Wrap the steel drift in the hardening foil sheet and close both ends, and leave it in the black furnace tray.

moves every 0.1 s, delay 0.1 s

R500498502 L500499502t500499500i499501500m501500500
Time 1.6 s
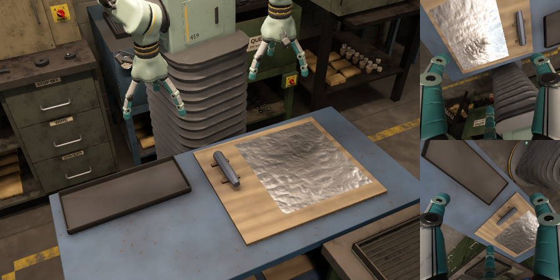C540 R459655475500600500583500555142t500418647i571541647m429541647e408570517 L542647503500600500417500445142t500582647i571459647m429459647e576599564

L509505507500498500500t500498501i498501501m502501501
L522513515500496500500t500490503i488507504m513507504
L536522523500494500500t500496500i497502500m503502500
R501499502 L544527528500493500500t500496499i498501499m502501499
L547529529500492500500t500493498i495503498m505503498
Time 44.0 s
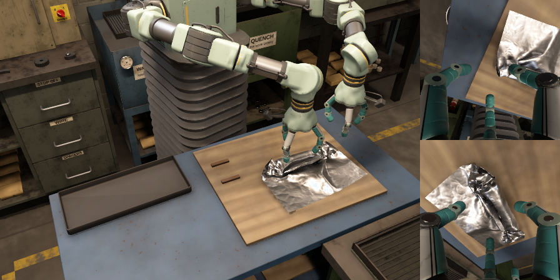C540 R559703481499600500561500579095t500444647i548528647m452528646e491626498 L599699504500600499482499402074t500545647i539478646m461478646e600634574

R516517506t500497500i503502500m497502500 L514498519500478500500t500502500i502499500m498499500
R514519506t500496500i504502500m496502500 L513498519500478500500t500502500
R510519505m497502500 L514498518501478500500t500503500i502498500m497498500
R505520504i502501500 L514499518501478500500t500502500i502499500
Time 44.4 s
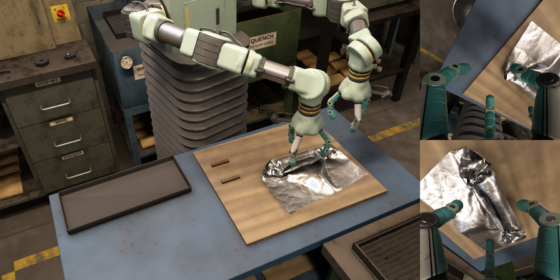C540 R564709482499600500561500579105t500439647i552530647m448530647e497631502 L604699509500600499506499400078t500547647i541477646m459477646e604636580

R501519503 L514499518501478500500t500502500i502499500
R498519502 L514498518500478500500
R497518502 L513498518500479500500i501499500
R497519502 L509497513500484500500
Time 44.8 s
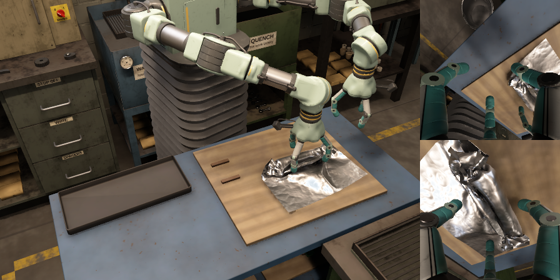C540 R565715483500600500561500580107t500439647i553531647m447531647e500636504 L608699515500600500528500404082t500549647i543476646m458475646e607637585

R497518502 L505498509
R497513502
hold
hold
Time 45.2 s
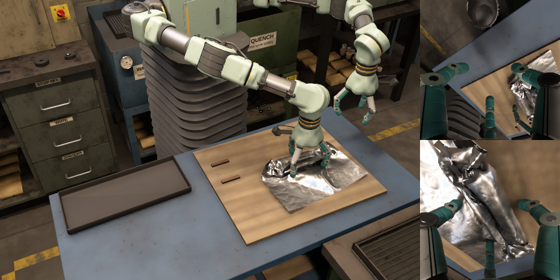C540 R565720483500600500561500580107t500439647i553531647m447531647e500640505 L610699517499600500539500408083t500550647i543475646m458475646e609637588

hold
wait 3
R497498501 L498498500
L498498499
hold
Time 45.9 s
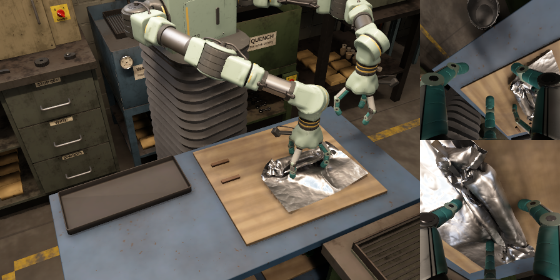C540 R565721484500600500561500579107t500439647i553531647m446531647e500641505 L610699517499600500539500408083t500550647i543475646m458475646e609637588

hold
hold
R497499502t500504500i497498500m504498500
R496499503t500505500i495497500m505497500
R496499504t500504500i498499500m503498500
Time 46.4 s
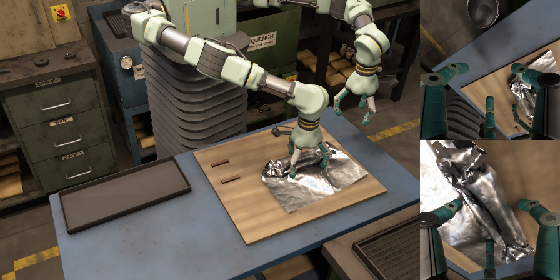C540 R565721484500600500561500579104t500441647i552530647m448530646e500641504 L610699517499600500539500408083t500550647i543475646m458475646e608637588

R496498504t500507500i496498500m505497500
R496498504t500508500i496498500
R496498505t500508500i492496500m508496500
R496499505t500506500i491495500m505497500
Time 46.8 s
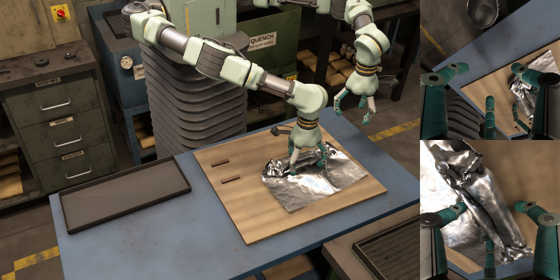C540 R564721484500600500561500580090t500449647i547527647m453527646e499640504 L610699517499600500539500408083t500550647i543475646m458475646e608637588

R496499505t500506500m507496500
R496499505m504497500
R496498505t500508500i493496500m507496500
R496499505t500505500i496497500m509495500
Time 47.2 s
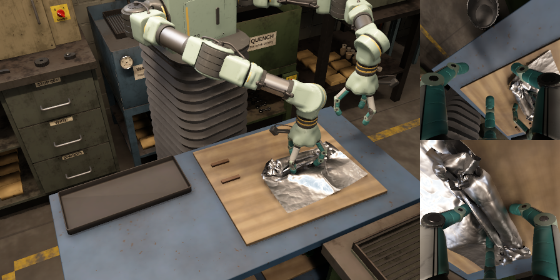C540 R564721486500600500561500579075t500455647i540523647m460523646e499639503 L610699517499600500539500408083t500550647i543475646m458475646e608637588

R496499505t500508500i493496500m507496500
R496499505
R496499505t500506500i495498500m504498500 L499499501
R496499505t500506499i495497500m504498500
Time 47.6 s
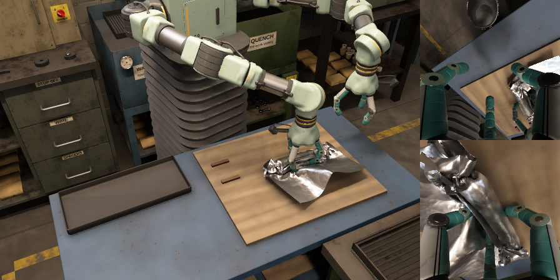C540 R563721487500600500561500579059t500463647i533519647m467519647e498639502 L610699517499600500539500408083t500550647i543475646m458475646e608637588

Rm504498500
Rt500508498i493495498m508496498
Rt500514496i485492495m515491495
Rt500518494i481489492m519489492
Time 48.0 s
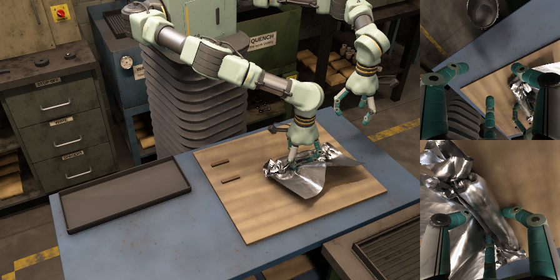C540 R563721487500600500561500579048t500467646i528516646m473515646e497638502 L610699517499600500539500408083t500550647i543475646m458475646e608637588

Rt500514496i484491494m513493495
Rt500505499i490494497m505500499
Rt500496502i498499500m495507503
hold
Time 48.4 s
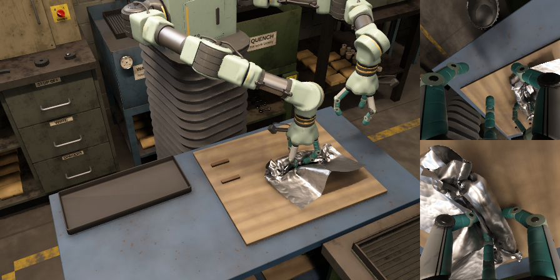C540 R563721488500600500561500580036t500476645i527516646m480508643e497638502 L611699517499600500539500408083t500550647i543475646m458475646e608637588

Rm496506503
hold
hold
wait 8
R497498504498500499500 L496490497t500499500i499500500
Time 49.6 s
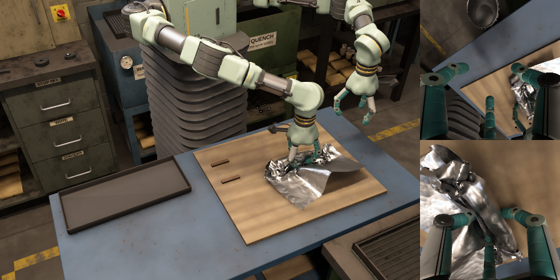C540 R563721488500600500561500579043t500472646i527516647m474513647e497638502 L610699517499600500539500408083t500550647i543475646m458475646e608637588

R496497507496500498500 L495483494i499501500m501501500
R495497510495500498500t500499500 L493476491t500495500i494503500m506503500
R494496512494500497500t500500501i498498500m502501500 L492475491t500498500i498501500m502501500
R493497513494500497500t500503499i495497498m506498498 L491475491t500495500i495503500m505503500
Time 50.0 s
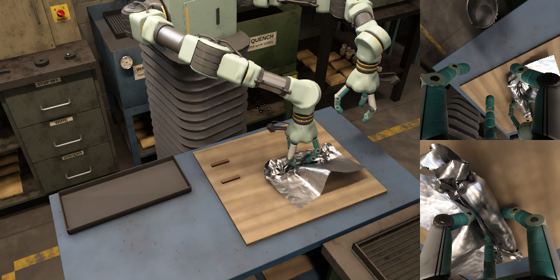C540 R562721489501600496561502579043t500471646i526516647m474513647e496637501 L610695515499600500539500408077t500547647i540477646m460477646e608635587

R493496514494500497500t500508497i490494496m512495496 L491477491t500499500i501500500m499500500
R492497515493500497500t500508497 L490478490i501500500
R492496516493500497500t500506498i490494497m509498497 L489480490i501500500m499500500
R492496516492500497500 L488483491
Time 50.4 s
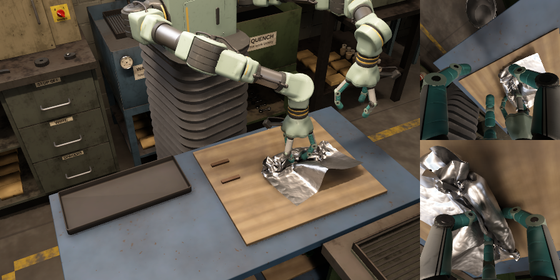C540 R561720493504599490561506579038t500475645i527516647m478509645e494633499 L607688512499600500539500408075t500545647i540477646m461478646e605631584

R492496516492500497500t500504499i490494497m506500498 L487485491t500499500i499500500m501500500
R492496516492500496500t500503499i491495497m505501499 L486488492t500495500i494503500m505503500
R493496516492500496500t500502500i492495498m504502500e502487503 L486490492t500498500i498501500m502501500
R493496516492500496500t500501500i493495498m503502500 L485491491t500496499i495503499m505503499
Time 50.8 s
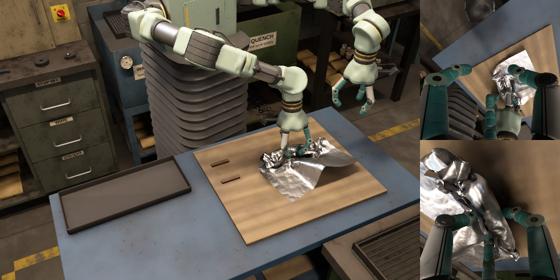C540 R559720497508598481561510578037t500475645i527516647m478509645e493629499 L604684509499600500539500408069t500542647i537479647m463479646e603628580

R492496517492500497500i494496498 L484491491t500501500i501500500m500499500
R491495518492500497500t500501500m502503500 L483492492t500501500i501500500m499499500
R490496518492500497500i495497498m501503500e504495504 L482493492t500500501i501499501m499499501
R490496518491500496500t500500501 L481493492
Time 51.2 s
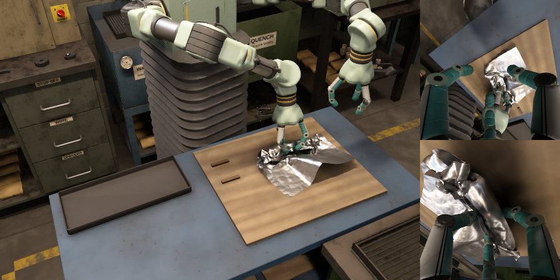C540 R557719502511596473562515577038t500475646i527516647m478509645e494625500 L600682506499600500539500408068t500542646i536479646m464479646e601626578

R491496518491500496500e504502503 L481494492t500499500i499500500
R491496519491500496500i496497499m501503501 L480495492i499501500m501501500
R491497520492500497500i497498500e506505504 L479496492t500499500
R491498521492500497500i499499500 L479496492t500495499i495503499m505503499
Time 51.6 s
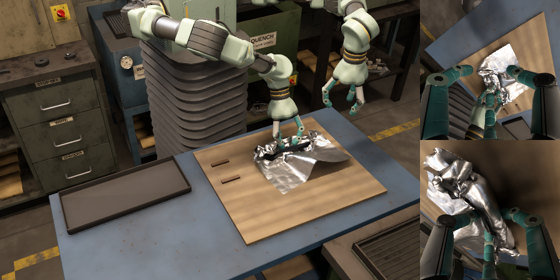C540 R555718506515592464562520576037t500474647i524514646m477511646e495623501 L594681503500600500539500408067t500541647i536479647m464479647e599625575

R491498520493500497500m502501500e507505505 L479497493t500499500i499500500m501500500
R493498515494500497500i499499500 L484498495m501500500
Li501499500m499500500
hold
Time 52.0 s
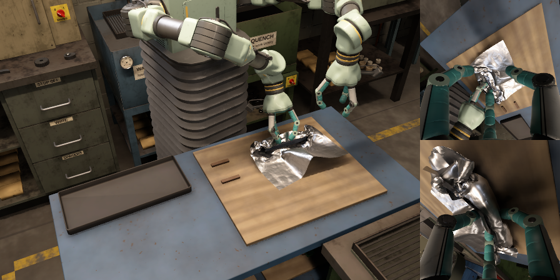C540 R553718512518589457563523574036t500474647i524514647m477511647e497623503 L589680501500600500539500408063t500540647i534480647m466480646e596625572

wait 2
Rt500501500
hold
L498500500t500505500i504498500m496497500
L497504496503500501500t500508500i507496500m493496500
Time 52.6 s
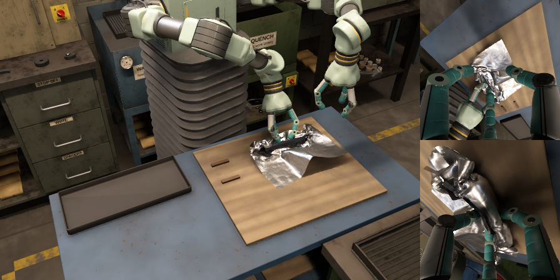C540 R553717512518588456563524574036t500475647i523513647m477511647e497623504 L589680501499600500539500408064t500540647i535480646m465480646e596625571

L496509491505500502500t500504500i504498500m496498500
Ri499500500 L495515488508500503500t500509500i509495500m491495500
R498499500 L495518487509500503500t500504500i504498500m496497500
L496521488509500503500t500511500i510494500m490494500
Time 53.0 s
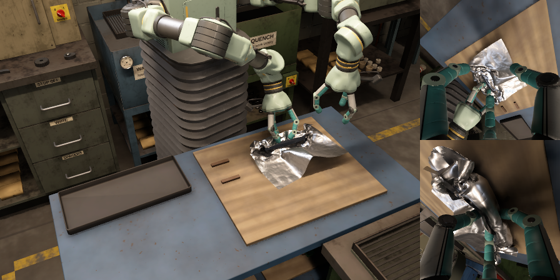C540 R553717512518588456563524574036t500475647i523513647m477511647e497623504 L588683498497600505539506408082t500549647i542475647m457476647e592626567

Rm502500500 L497522490509500503500t500504500i504498500m497498500
L498523493509500503500t500511500i509495500m491495500
L497524496508500503500t500515500i513493500m487492500
Rt500501500i499499500 L497525499506500503500m488493500
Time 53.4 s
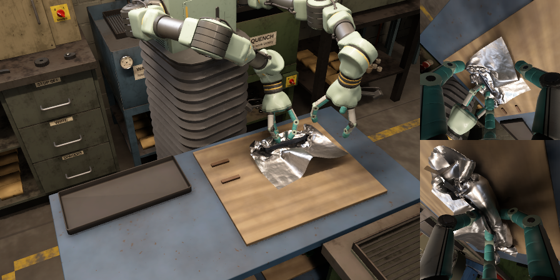C540 R553717512518588456563524574035t500475647i523513647m477511647e497623503 L588690495493599515538517409102t500560647i551471647m449471647e582630558

L497528501504500502500
Rm502500499 L497530503503500501500
Rt500502499m503500499 L497532505i501499500
L496528506502500500500
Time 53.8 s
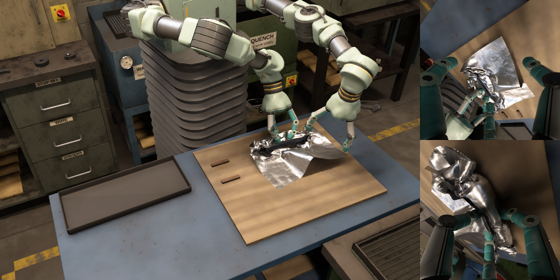C540 R553717512518588456563524574034t500475647i522513647m478511647e497623503 L587699494491598520538522410123t500570647i560466647m440465647e572637551

L496519506
hold
hold
L498500505
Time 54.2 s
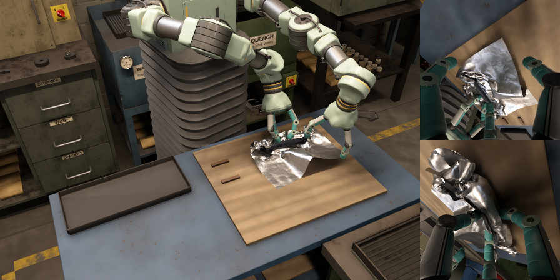C540 R553717512518588456563524574033t500476646i522513647m478511646e497623503 L587706495491597522538524410124t500570647i561465647m440465647e568642549

hold
hold
hold
L495503507498500499500t500502500i502499500m497499500
